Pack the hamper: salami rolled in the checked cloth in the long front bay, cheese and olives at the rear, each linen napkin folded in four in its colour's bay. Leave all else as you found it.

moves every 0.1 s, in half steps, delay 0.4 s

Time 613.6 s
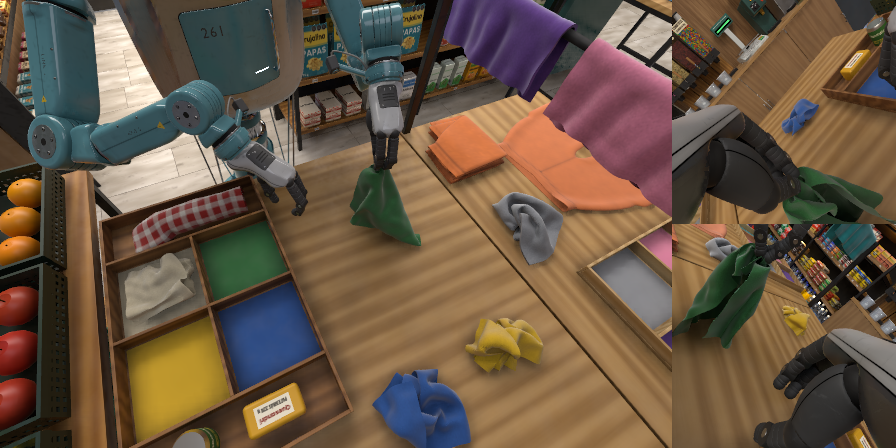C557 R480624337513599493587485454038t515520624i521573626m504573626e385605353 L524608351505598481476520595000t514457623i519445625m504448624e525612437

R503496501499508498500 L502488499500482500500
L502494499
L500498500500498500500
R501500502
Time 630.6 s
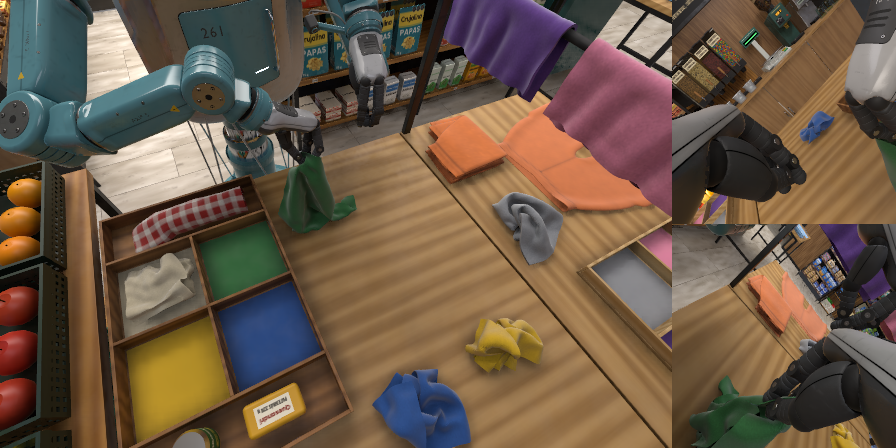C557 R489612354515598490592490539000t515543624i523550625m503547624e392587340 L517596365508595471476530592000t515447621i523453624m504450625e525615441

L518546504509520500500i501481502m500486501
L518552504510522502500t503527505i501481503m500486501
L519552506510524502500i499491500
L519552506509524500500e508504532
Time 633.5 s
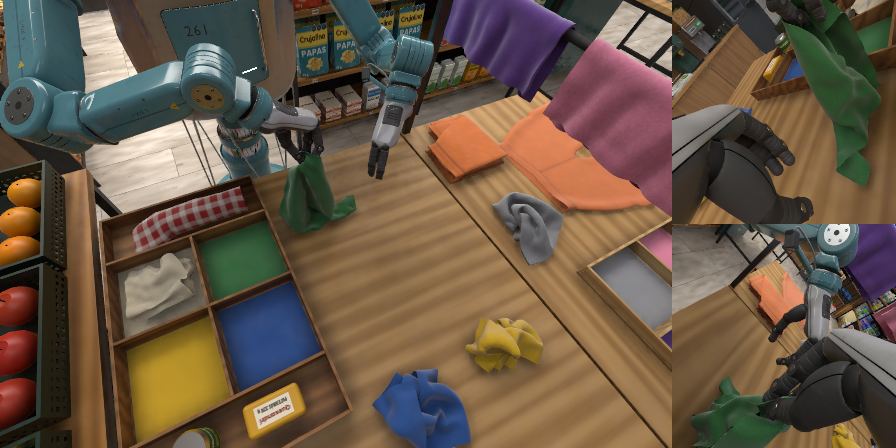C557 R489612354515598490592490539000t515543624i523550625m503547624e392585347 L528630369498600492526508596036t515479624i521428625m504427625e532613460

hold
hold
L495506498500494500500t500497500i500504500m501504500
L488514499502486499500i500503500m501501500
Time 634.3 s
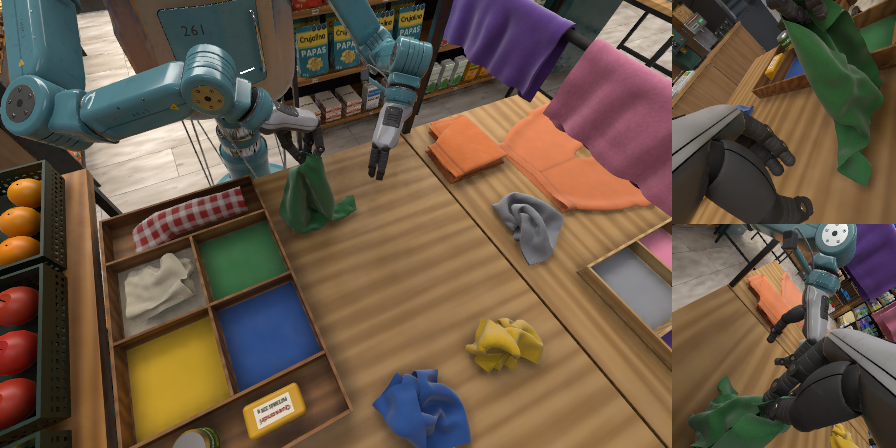C557 R489612354515598490592490539000t515543624i523550625m503547624e392585348 L528630368498600492523508597033t515477624i521430626m504429625e532613460

L474528498504470500500
L476528497504470500500
L475528495504470500500
L475526495504472498500i500499500
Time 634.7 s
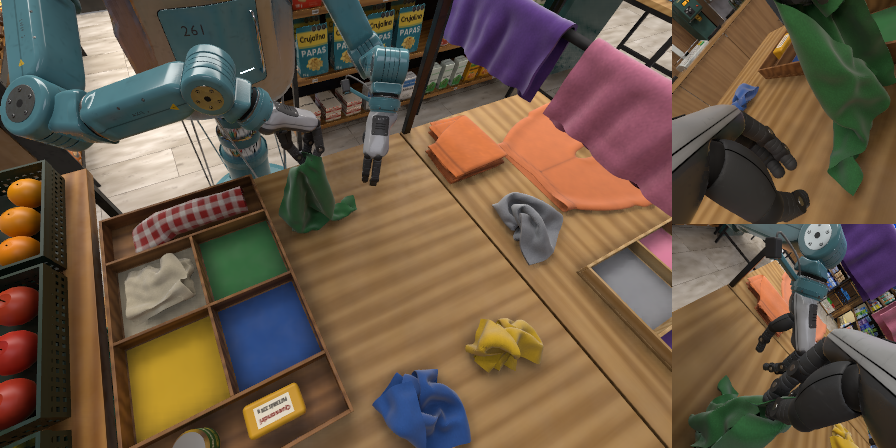C557 R489612354515598490592490539000t515543624i523550625m503547624e392586348 L522637368499600496501504600021t515470623i521435625m504432625e524618459

L478522498504478498500
L486516498502484499500
L493508499500490500500
hold
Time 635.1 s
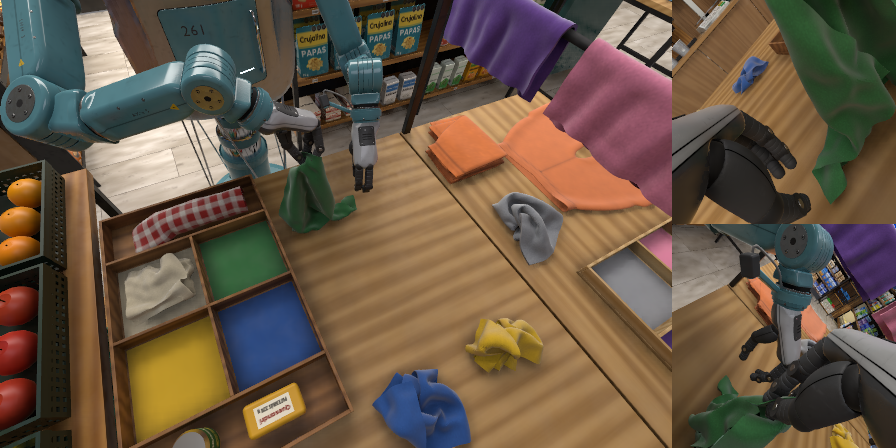C557 R489612354515598490592490539000t515543624i523550625m503547624e392585348 L517643367500600499479501598028t515475624i521432626m504432625e516623458

hold
hold
hold
L500506500500498500500
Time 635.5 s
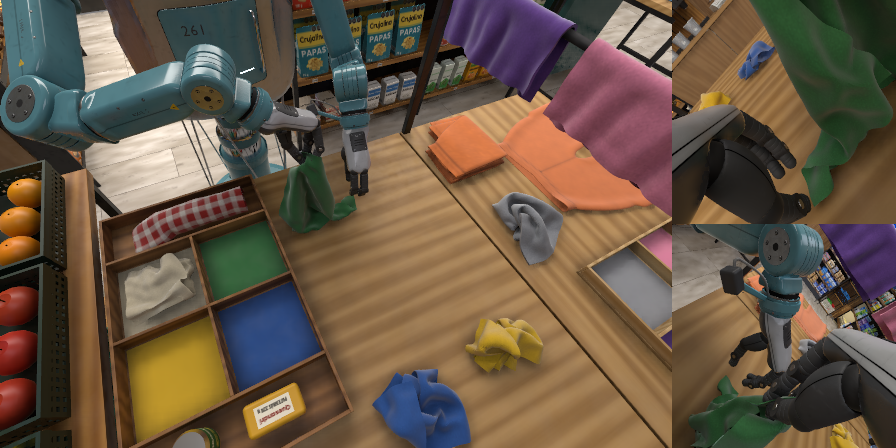C557 R489612354515598490592490539000t515543624i523550625m503547624e392585348 L515645367500600500471500596028t515475624i521432625m504432625e513624457

L497516499502494499500
L495524498503492501500
L494530497501490502500
L492532497500488500500
L492530497500488500500
L495524498500490500500
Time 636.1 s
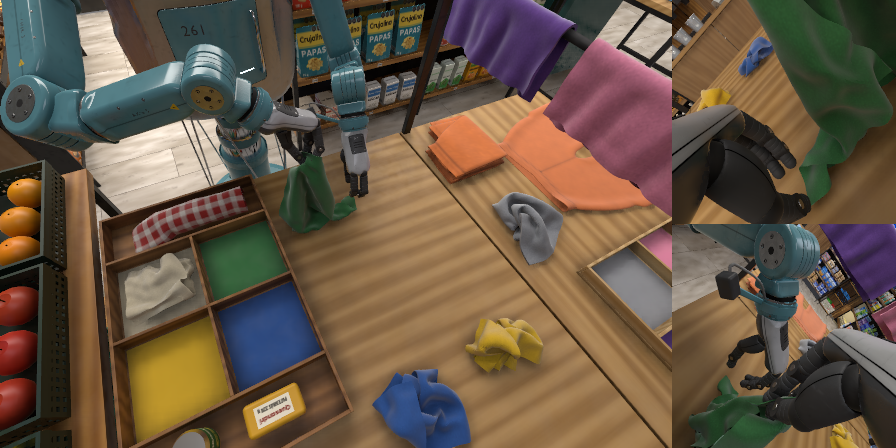C557 R489612354515598490592490539000t515543624i523550625m503547624e392586348 L515647367500600501467499594028t515475624i521432625m504432625e511625457

L497518499
L497510499499496498500
hold
L500500500500500500500
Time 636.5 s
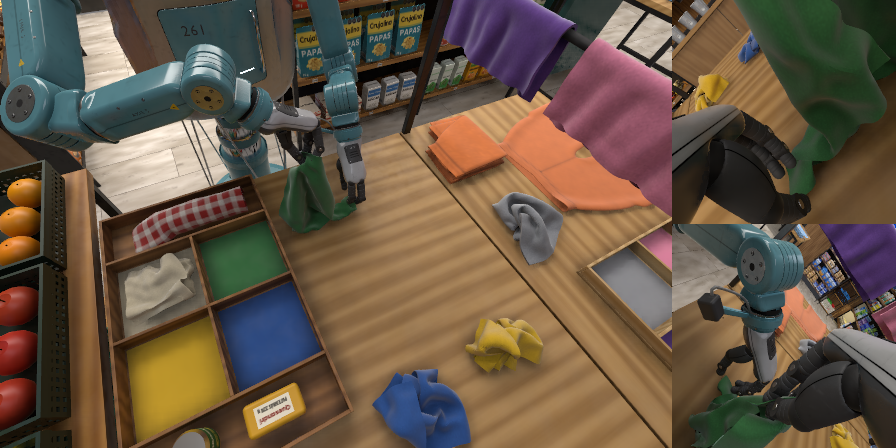C557 R489612354515598490592490539000t515543624i523550625m503547624e392585348 L513654366500600501460499591028t515475624i521432625m504432625e507626458

hold
L500500500
hold
hold
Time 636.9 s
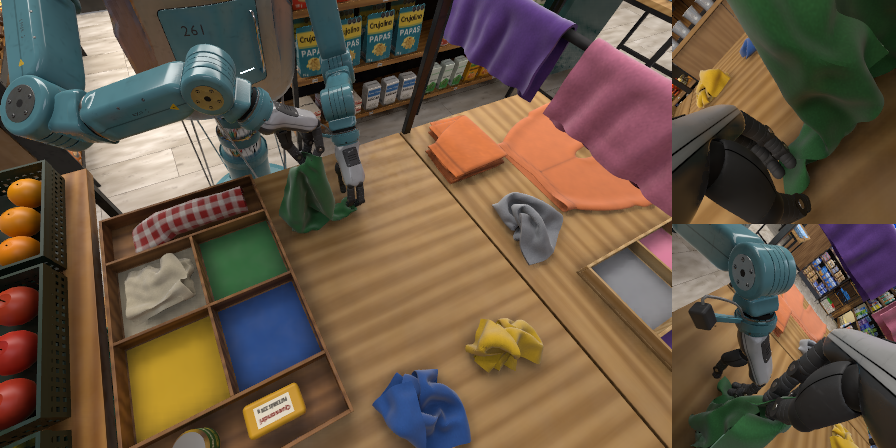C557 R489612354515598490592490539000t515543624i523550625m503547624e392585348 L513655366500600500458500591028t515475624i521432625m504432625e506627458

hold
L500502500
L500504500
L500506500
L500506500
L500506500
L500506500
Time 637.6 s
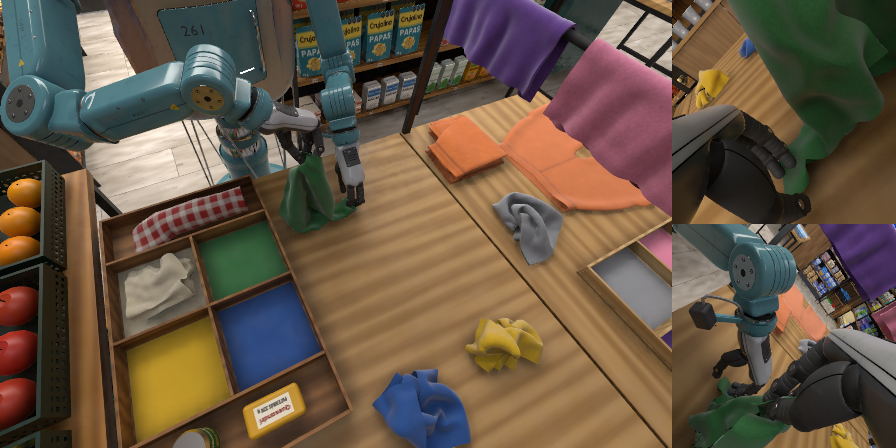C557 R489612354515598490592490539000t515543624i523550625m503547624e392586348 L513655366500600501458499591028t515475624i521432625m504432625e506627458

L500506500
L500506500
L501506502
hold
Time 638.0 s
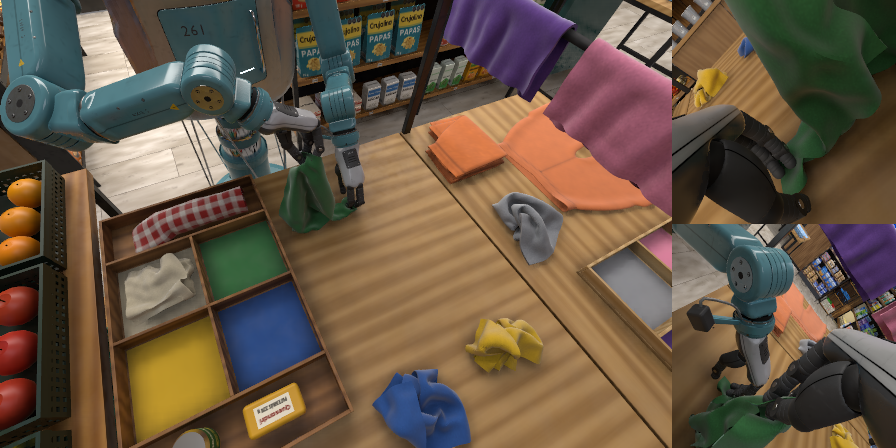C557 R489612354515598490592490539000t515543624i523550625m503547624e392586348 L513656366500600501458500591028t515475624i521432625m504432625e506627458

hold
hold
hold
Lt501500500
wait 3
Li499499500
hold
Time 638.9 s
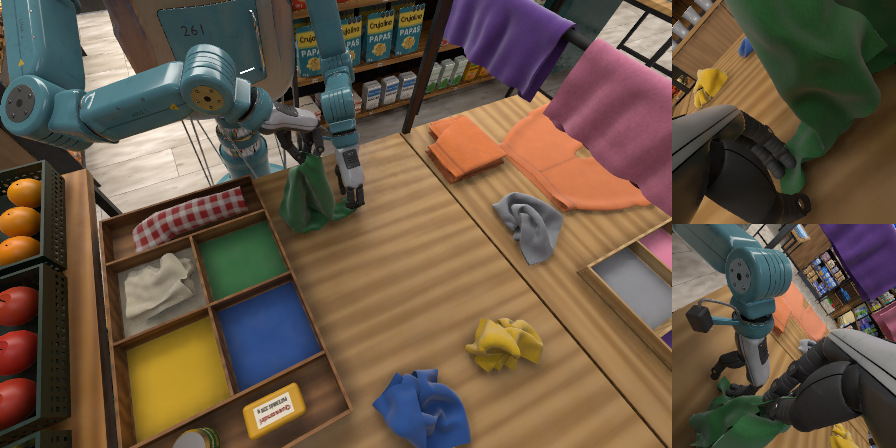C557 R489612354516598490592490539000t515543624i523550625m503547624e392586348 L513657366500600500458500591028t515475624i520432625m504432625e506627459

hold
L500506500
hold
Li500499501
Li501499501
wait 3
Lt499499500i500500501
Lt499495500i500505500m500504500
Li500506500
Lt500495500i500507499m500504500
Lt500496500i500506499m500504500
L499506503t500496500i500505500m500504500
Lt500496500i500504500m500504500
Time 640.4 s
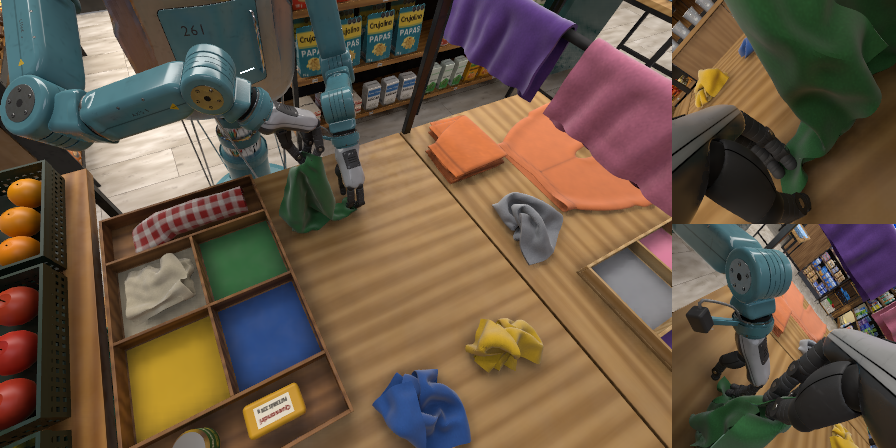C557 R489612354515598490592490539000t515543624i523550625m503547624e392586348 L513657366500600500458500591023t515472624i521435626m504434625e506627458

Lt500495500i500504500m500504500
Lt500495500i500505500m500504500
Lt500494499i500505500m500504500
Lt500493499i500505500m500504500
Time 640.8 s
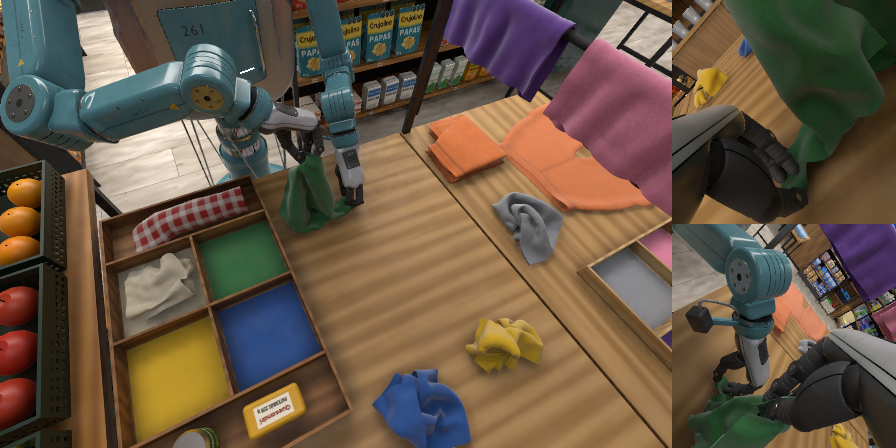C557 R489612354516598489592490539000t515543624i523550625m503547624e392586348 L513657366500600500458500591014t515468624i521441625m504438625e506627458

Lt500493499i500505499m500504500
Li500505499m500505500
Li500502499m500505500
L501506502t500499499i500501499m500505500
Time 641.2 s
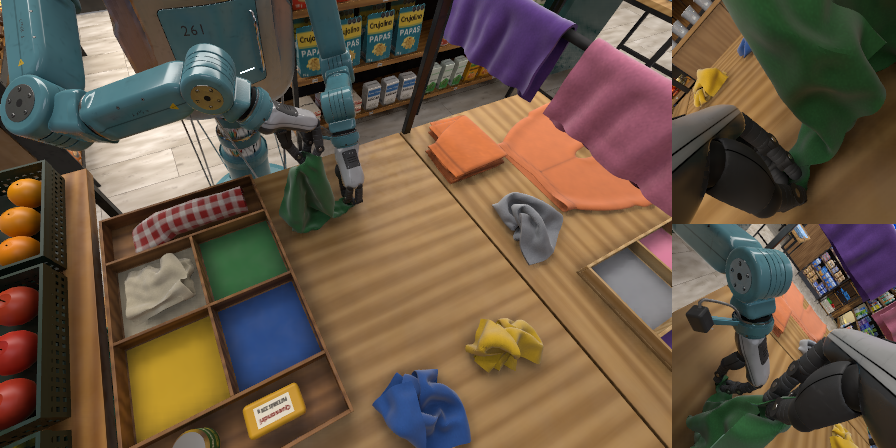C557 R489612354516598490592490539000t515543624i523550625m503547624e392586348 L513657366500600500458500591004t515464625i521447626m504444625e506627458

Lm500505500
Lt501493498i499505498m500500499
Lt501488497i499506498m500500499
Lt502485496i499507497m500501498
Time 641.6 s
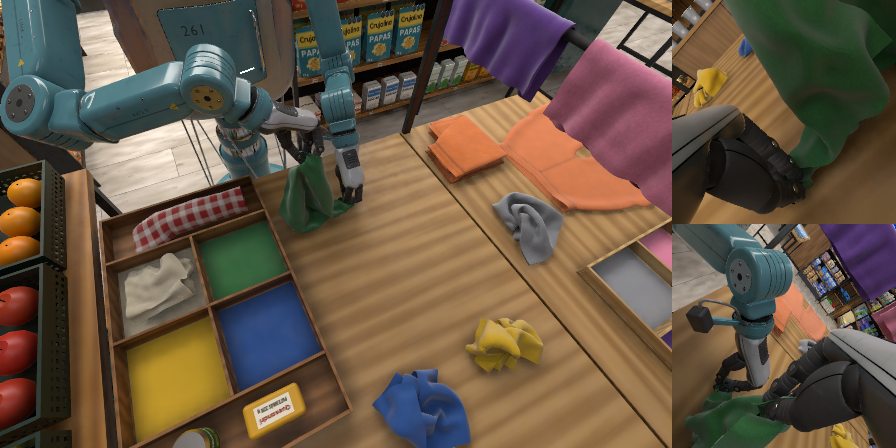C557 R489612354516598490592490539000t515543624i523550625m503547624e392586348 L513657366500600500458500591000t515463625i521449626m504449625e506627458

hold
hold
hold
hold
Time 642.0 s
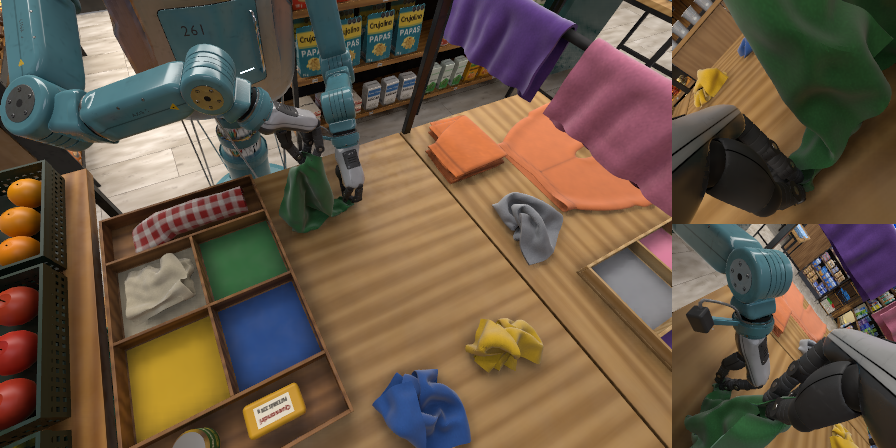C557 R489612354516598490592490539000t515543624i523550625m503547624e392585348 L513657366500600500458500591000t514464625i521450625m504450625e506627458

Lt502481494i499514495m501505498
Lt504473488i498519491m501507496
Lt504472488i497520491m501508496
hold
Lt504473488
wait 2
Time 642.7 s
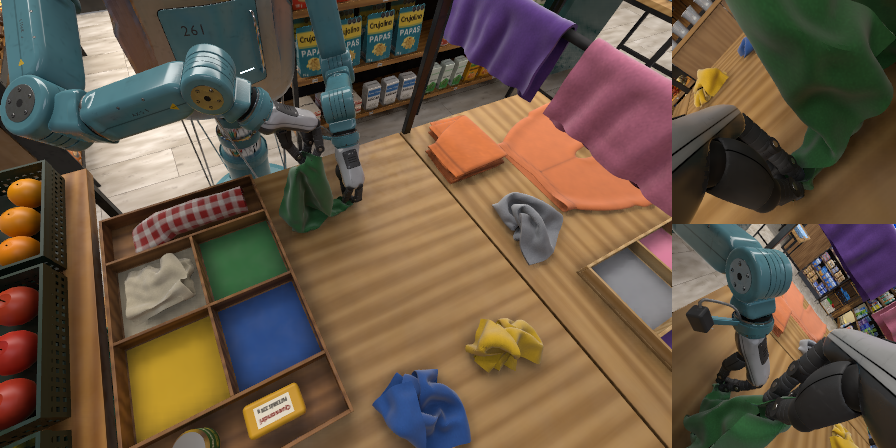C557 R489612354515598490592490539000t515543624i523550625m503547624e392585348 L513657366500600500458500591000t514461625i522450626m504450625e506627458

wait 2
L501498502
L503494505
L506488508
L506482508
L505478506
L508478507
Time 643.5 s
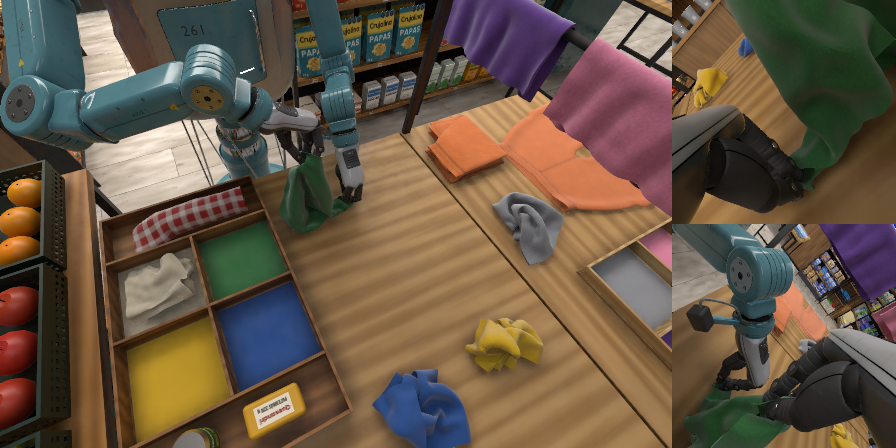C557 R489612354515598490592490539000t515543624i523550625m503547624e392586348 L513656366500600501458499591000t513461625i522450625m505451624e506627458

L508478507
L506480508500498500500
L503482505
L502488504
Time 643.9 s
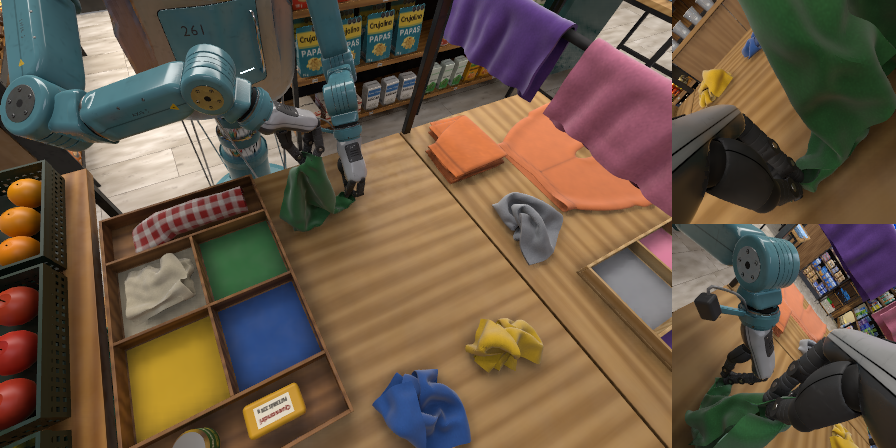C557 R489612354515598490592490539000t515543624i523550625m503547624e392585348 L514652368500600501458500591000t513461624i522451625m505451624e507627459

L503494501
L503498501
hold
hold
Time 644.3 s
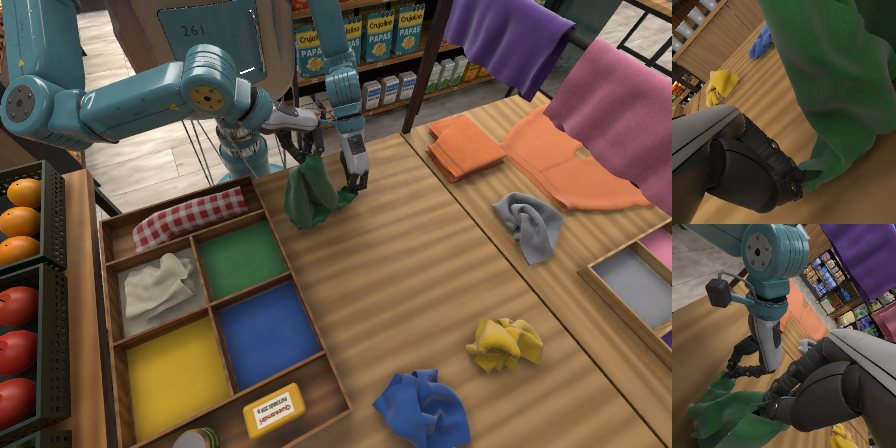C557 R489612354515598490592490539000t515543624i523550625m503547624e392585348 L515648369500600500458500591000t513461624i522451625m505451624e508626459

hold
hold
hold
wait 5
R503504492502502499500 L501500502
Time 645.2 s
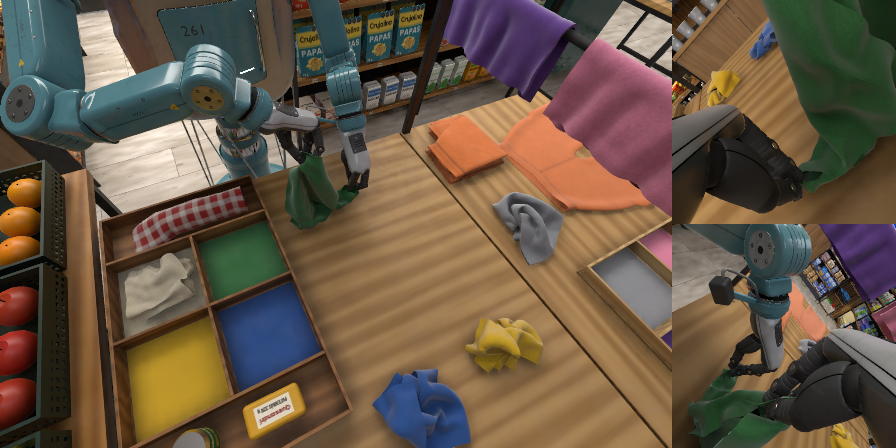C557 R489612354515598490592490539000t515543624i523550625m503547624e392585348 L516648369500600500458500591000t513461624i521451625m505451624e508626459

R506508481506504499500 L502498504
R509512470509508500500 L505498504
R511514465511510499500 L507498505
R512516462511510499500 L508498507
R511518460512510498500 L508498507
R512520462512512498500 L508500507
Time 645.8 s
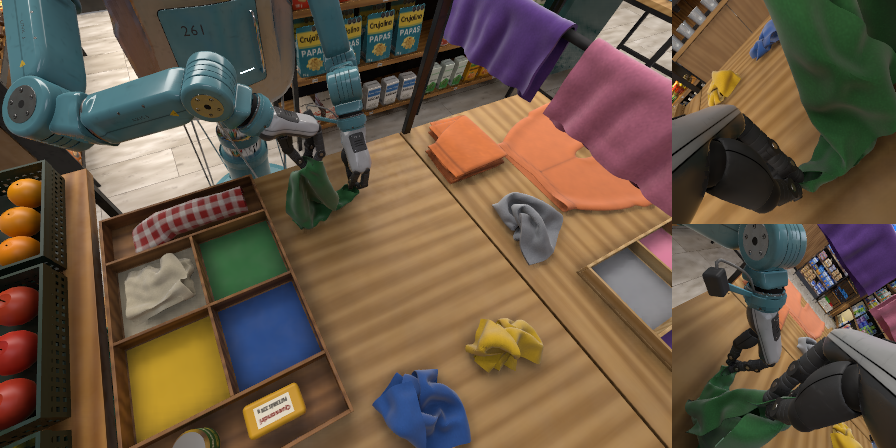C557 R490613350515599493593488535000t515543624i523550625m503547624e392586348 L516648370500600500458500591000t513461624i521451625m505451624e509626459

R510522463510512497500 L507500505
R511522465507512496500 L505500506
R511524465504514495500 L506500508
R510524468503514496500 L508500507
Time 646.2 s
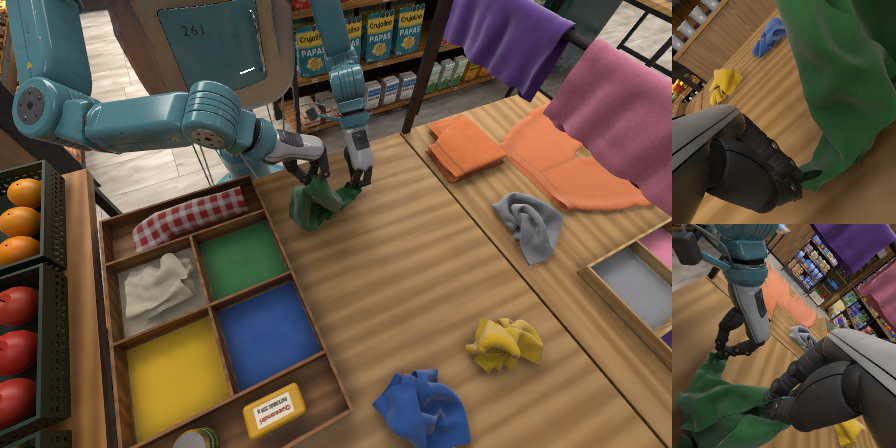C557 R493617342516599501595484527000t515543624i523550625m503547624e395587349 L518647371500600501458500591000t513461624i521451625m505451624e510626461

R511526469502514495500 L510500506
R511528469499516494500 L507500505
R510530468499516494500 L507500505
R509528470499516494500 L508500507
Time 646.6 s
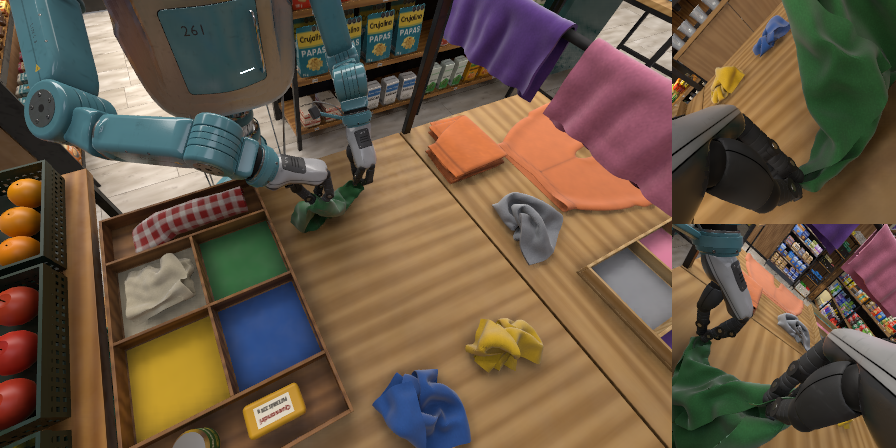C557 R495622335519598503597481517000t515543624i523550625m503547624e397589351 L519647373500600500458500591000t513461624i521451625m505451624e511626462

R510528472499516494500 L508500507
R510530472500516496500 L507500505
R512530471500516496500 L507500505
R512530471499516494500 L508500507
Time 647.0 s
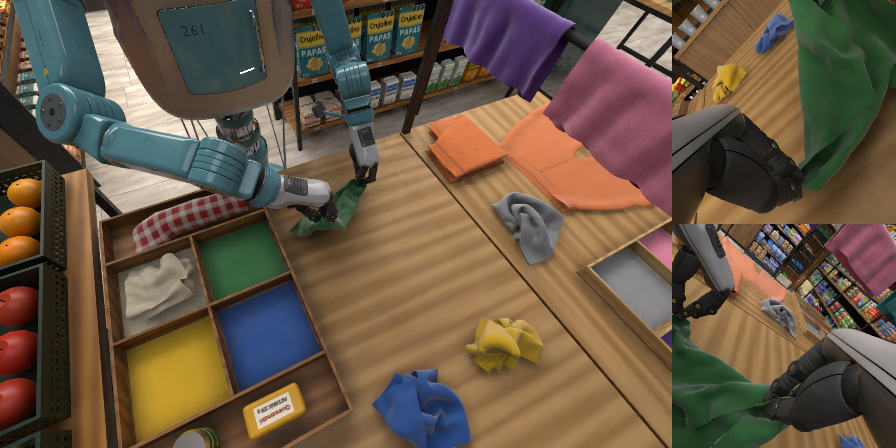C557 R497628328524597501597476506000t515543624i523550625m503547624e398591353 L521647374500600500458500591000t513461624i521451625m505451624e511625464

R511530474499516494500 L508500507
R509532475499516494500 L508500507
R511532474499518494500 L506500508
R511532474499518494500 L506500508
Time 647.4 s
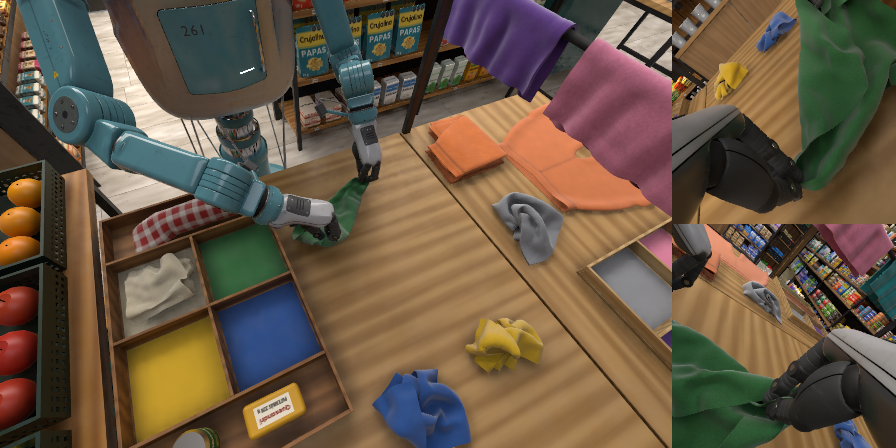C557 R500634323527596499596473496000t515543624i523550625m503547624e400593354 L522647375500600500458500591000t513461624i521451625m505451624e512625465

R510532477497516495500 L507500505
R508526480497514495500 L507500505
R506520486498512496500
R504510491
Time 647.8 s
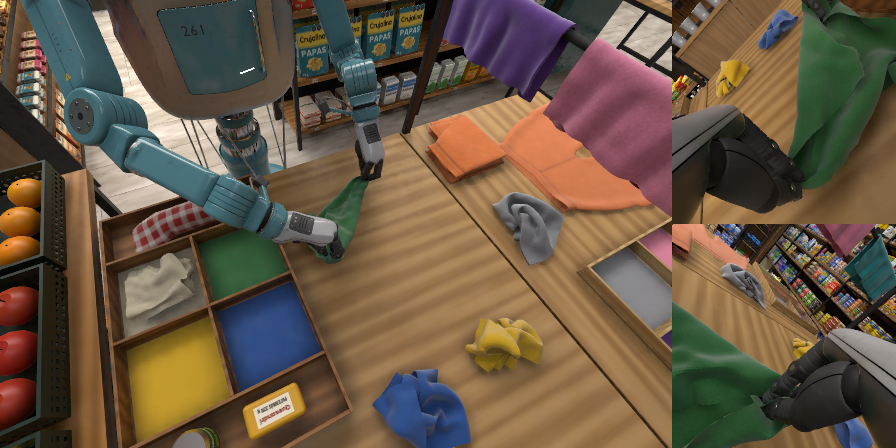C557 R503642316531595495593469483000t515543624i523550625m503547624e404595358 L524647377500600500458500591000t513461624i521451625m505451624e513625467

Rt503526488 L501500502
hold
hold
hold
